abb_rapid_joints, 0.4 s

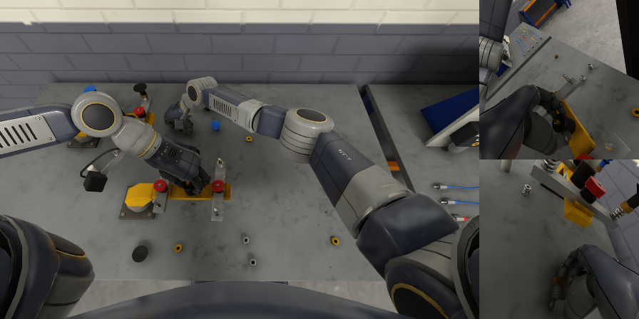R joints -21 69 -74 27 86 -45 -32, 561 212 -3, 0 0 -100, 34 94 0, 7, tips 17 30 107, 18 59 108, 6 44 69, -10 40 61, -21 40 55. L joints 65 96 -101 123 120 -54 -55, 292 124 134, -2 1 -100, 18 98 1, 25, tips 15 -27 124, 24 -67 125, 6 -67 125, -11 -43 56, -22 -42 51. Torso joints 611. Base. Head 0 60. Camera 100 2 595, 50 0 -87, 0 -100 0
T_ROB_R: MoveAbsJ [-20.6,69.1,-74.2,27.1,85.8,-45.3,-32.3], vmax, fine, tool0;
T_ROB_R: g_MoveTo 6.8;
T_ROB_R: Set_thumb [17.4,29.7,106.5];
T_ROB_R: Set_index [18.2,59.2,108.2];
T_ROB_R: Set_middle [6.2,43.9,68.7];
T_ROB_R: Set_ring [-9.9,40.2,60.9];
T_ROB_R: Set_little [-20.9,40.4,55.1];
T_ROB_L: MoveAbsJ [64.9,96.0,-100.6,123.2,119.8,-53.9,-55.3], vmax, fine, tool0;
T_ROB_L: g_MoveTo 25.2;
T_ROB_L: Set_thumb [15.3,-26.7,124.1];
T_ROB_L: Set_index [24.0,-66.7,124.6];
T_ROB_L: Set_middle [5.8,-67.2,125.3];
T_ROB_L: Set_ring [-10.6,-42.9,55.7];
T_ROB_L: Set_little [-22.3,-42.1,51.0];
Set_torso [610.6];
Set_base [0.0,0.0,0.0];
Set_head [0.0,60.1];

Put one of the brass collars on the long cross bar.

T_ROB_R: MoveAbsJ [-19.1,70.9,-74.4,30.4,84.4,-47.4,-29.2], vmax, fine, tool0;
T_ROB_R: g_MoveTo 0.0;
T_ROB_R: Set_thumb [17.1,31.6,105.2];
T_ROB_R: Set_index [18.8,54.8,106.3];
T_ROB_R: Set_middle [6.2,43.9,64.8];
T_ROB_R: Set_ring [-9.8,40.7,57.4];
T_ROB_R: Set_little [-20.9,40.5,52.5];
T_ROB_L: g_MoveTo 10.6;
T_ROB_L: Set_thumb [15.0,-36.2,121.8];
T_ROB_L: Set_index [23.3,-62.2,124.1];
T_ROB_L: Set_middle [6.4,-61.5,123.2];
T_ROB_L: Set_ring [-10.8,-43.2,55.3];
T_ROB_L: Set_little [-21.6,-41.2,50.7];
Set_base [0.1,0.0,0.0];
